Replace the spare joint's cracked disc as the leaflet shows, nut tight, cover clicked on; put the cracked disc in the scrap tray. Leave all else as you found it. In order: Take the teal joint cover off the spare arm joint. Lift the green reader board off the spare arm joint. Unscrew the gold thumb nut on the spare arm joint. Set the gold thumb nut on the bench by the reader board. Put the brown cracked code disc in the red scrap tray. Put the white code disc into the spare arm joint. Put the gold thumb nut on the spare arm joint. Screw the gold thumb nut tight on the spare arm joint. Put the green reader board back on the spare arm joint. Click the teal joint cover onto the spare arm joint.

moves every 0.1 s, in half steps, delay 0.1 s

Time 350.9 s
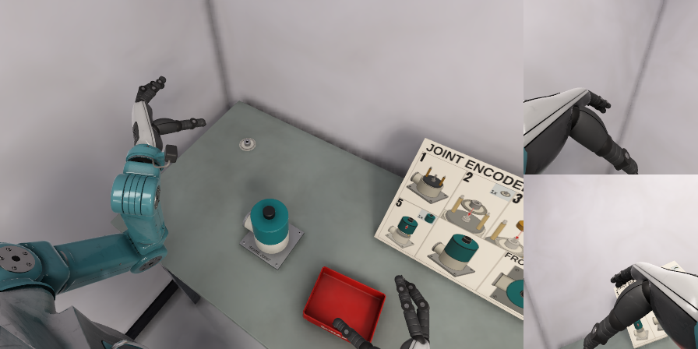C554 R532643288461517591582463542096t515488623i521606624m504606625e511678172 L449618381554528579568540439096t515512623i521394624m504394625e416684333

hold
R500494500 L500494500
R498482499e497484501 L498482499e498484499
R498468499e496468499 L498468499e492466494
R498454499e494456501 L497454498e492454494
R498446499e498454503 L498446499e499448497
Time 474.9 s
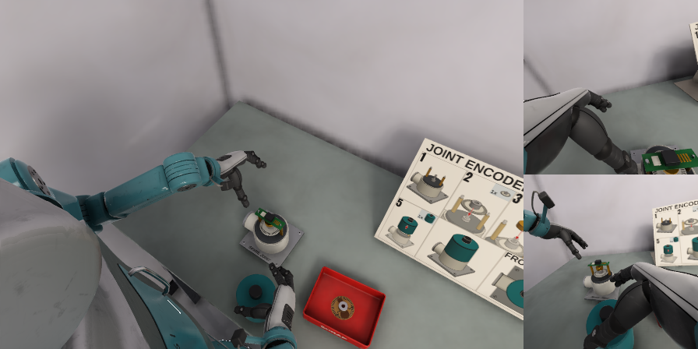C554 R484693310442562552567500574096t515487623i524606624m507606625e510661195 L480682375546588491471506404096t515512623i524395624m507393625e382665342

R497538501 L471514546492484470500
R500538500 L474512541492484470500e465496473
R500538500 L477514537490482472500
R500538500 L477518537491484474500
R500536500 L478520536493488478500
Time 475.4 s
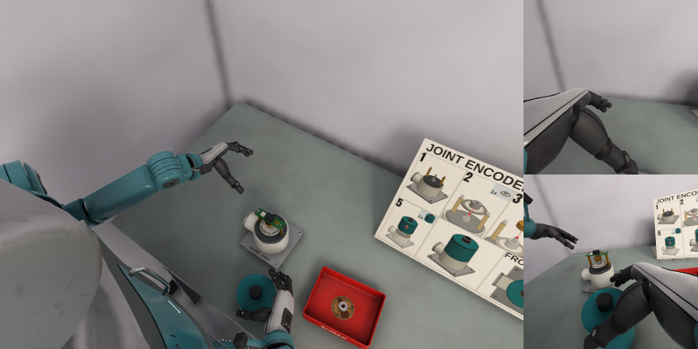C554 R483703311442562552567500574096t515487623i524606624m507606625e507663196 L473685387569572494488503401096t515512623i524395624m507393625e372664335

R500532500 L482526529495490482500
R500528500 L488526521497492486500
R500516500 L493518510498496492500
L498506503499498497500
hold
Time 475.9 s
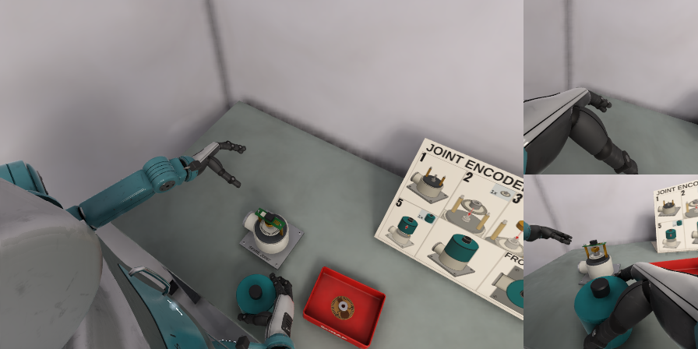C554 R483710311442562552567500574096t515487623i524606624m507606625e505664197 L470690394580560497496500400096t515512623i524395624m507393625e370664330

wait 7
Ri500499500
hold
hold
Ri500501500
hold
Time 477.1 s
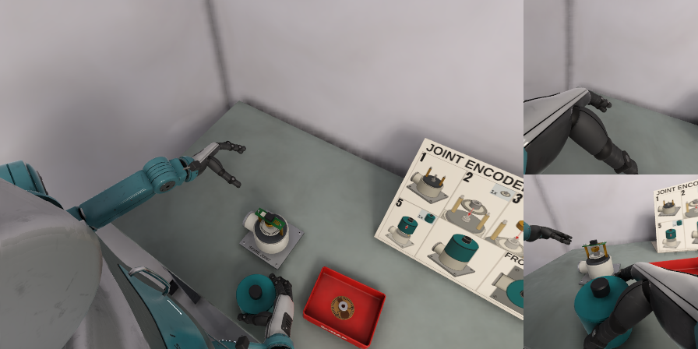C554 R483710311442562552567500574096t515487623i524605624m507606625e505664197 L470690394580560497496500400096t515512623i524395624m507393625e370664330

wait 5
Ri500499500
hold
Ri500499500
hold
Ri500501500
Ri500501500
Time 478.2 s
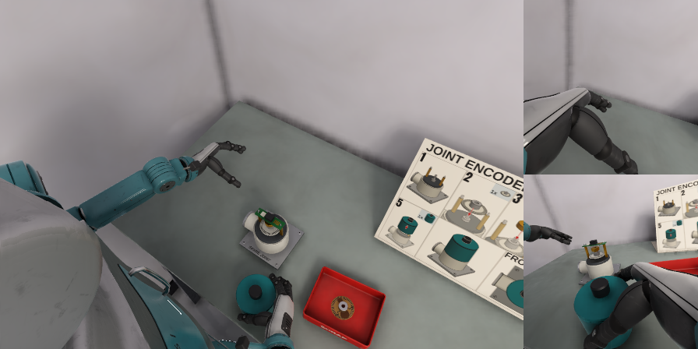C554 R483710311442562552567500574096t515487623i524605624m507606625e505664197 L470690394580560497496500400096t515512623i524395624m507393625e370664330

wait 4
Ri500499500
hold
Rt500503501i500497501
Rt500511502i500492501m500495500
Rt500509502i500492501
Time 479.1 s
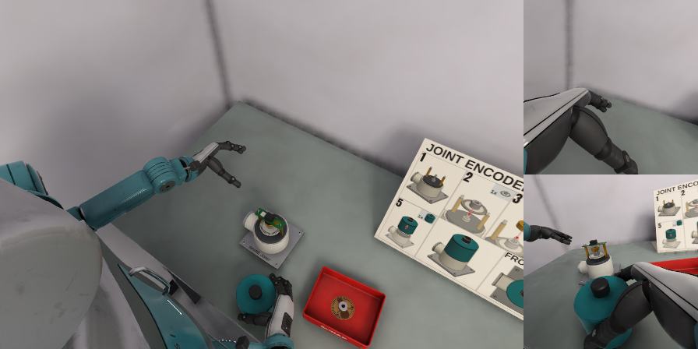C554 R483710311442562552567500574096t515488623i524605624m507606625e505664197 L470690394580560497496500400096t515512623i524395624m507393625e370664330

Rt500503501i500499500m500495500
R500500500m500495500
Rm500495500
Ri500499501m500495500
Rt500512502i500492502
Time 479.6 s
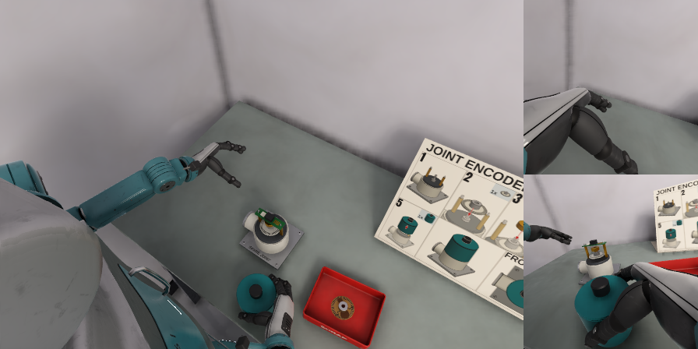C554 R483710311442562552567500574095t515491624i524603625m507598625e505664197 L470690394580560497496500400096t515512623i524395624m507393625e370664330

Rt501531503i499483503m500488500
Rt502548499i499474502m499479498
Rt502551497i499474502m499476498
R500494500t502551496m499476498
R500482500
R500462500t503550496m499475498e513492495
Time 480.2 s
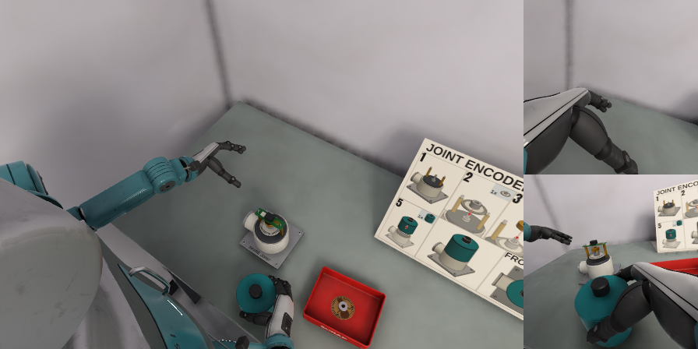C554 R483710310442562552567500574087t514496625i524598625m507597625e505664197 L470690394580560497496500400096t515512623i524395624m507393625e370664330

R502442501e519488494
R501422506500502500500e524488497
R502404511
R505398528502502501500
R510404546 L500500500
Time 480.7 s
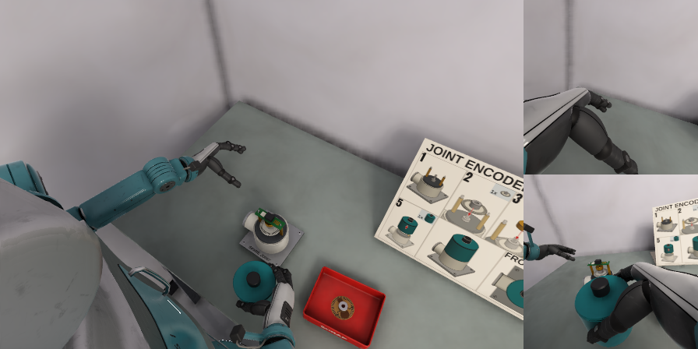C554 R483690312443562553568500574087t514496625i524598625m506597625e510662197 L470690394580560497496500400096t515512623i524395624m507393625e370664330

R514420568500502500500
R519438586
R521458600
R522474605500502500500e514490607
R522486602
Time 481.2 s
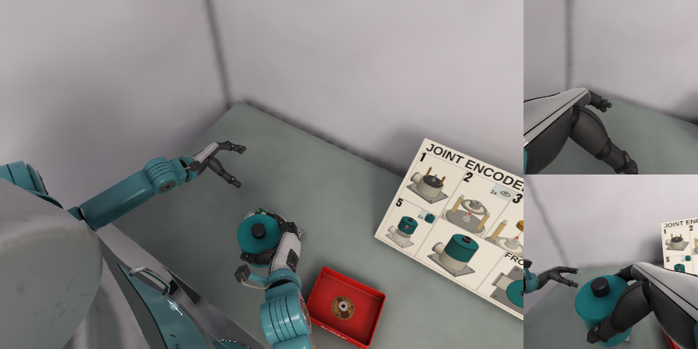C554 R488673334443562554569500573087t514496625i524598625m506597625e516662218 L470690394580560497496500400096t515512623i524395624m507393625e370664330

R521496600
R517510577t505549496
R512522547
R506522519
hold
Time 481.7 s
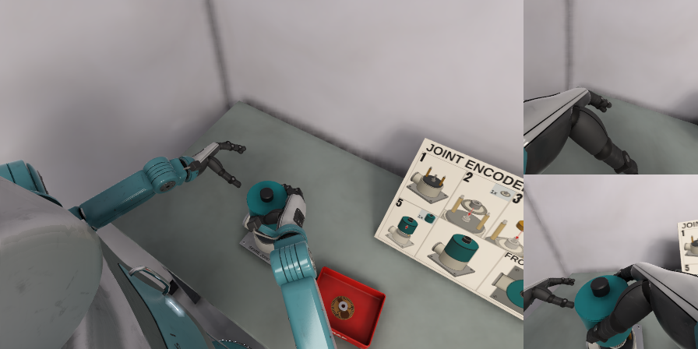C554 R492675353443562554569501572087t515496625i524598625m506597625e516659238 L470690394580560497496500400096t515512623i524395624m507393625e370664330

hold
R500500500500502500500
hold
R500500500
hold
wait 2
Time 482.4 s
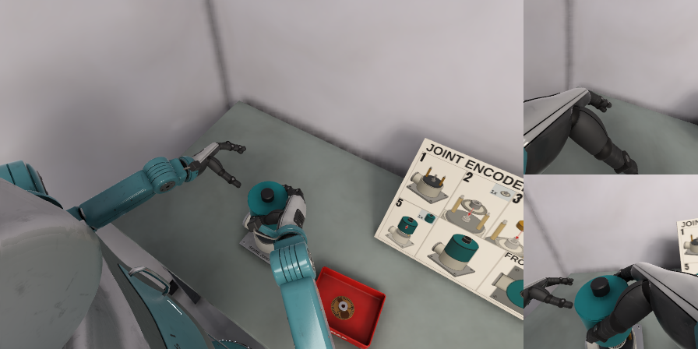C554 R492676354444562554570500572087t515496625i524598625m506597625e515659239 L470690394580560497496500400096t515512623i524395624m507393625e370664330

hold
R499500497
R498504496502500501500
R499516497
R501528498
R498534499
R498536499
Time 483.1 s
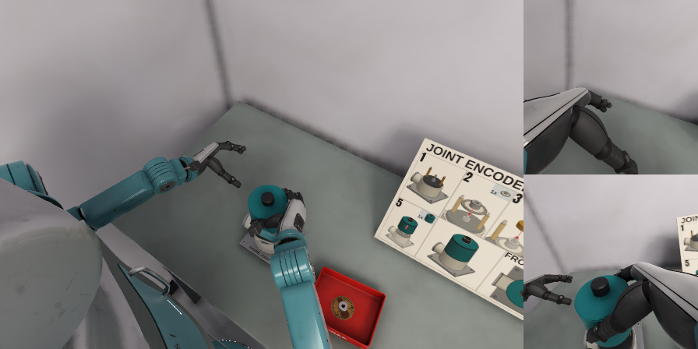C554 R492680353443561555570500572087t515496625i524598625m506597625e514660238 L470690394580560497496500400096t515512623i524395624m507393625e370664330

R500536500
R500534500
R500534500e496504499
R500536500e497502501
R501534498t502549496
